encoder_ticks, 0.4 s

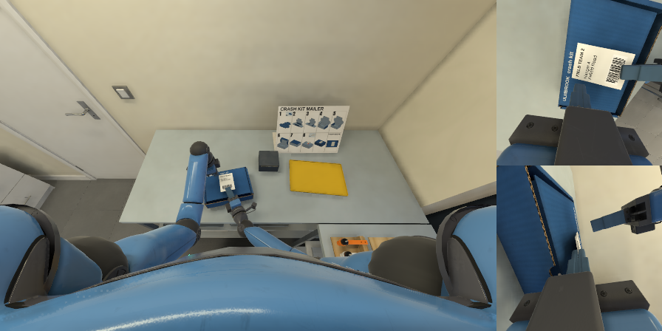R joints -53 -5 73 69 30 -149, 449 104 100, 89 42 -16, 16 4 99, 0. L joints -2 13 92 7 -102 -73, 526 171 136, 5 -13 -99, -97 -23 -2, 0. Torso joints 843. Base. Head 0 58. Camera 99 0 904, 53 0 -85, 0 -100 0
1442,1989,2876,2830,2391,354,0,2025,2198,3090,2132,892,1214,0,843,0,0,2048,2048,2708

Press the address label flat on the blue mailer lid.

1442,1988,2881,2861,2383,327,0,1942,2231,3027,2047,902,1271,0,843,0,0,2048,2048,2708
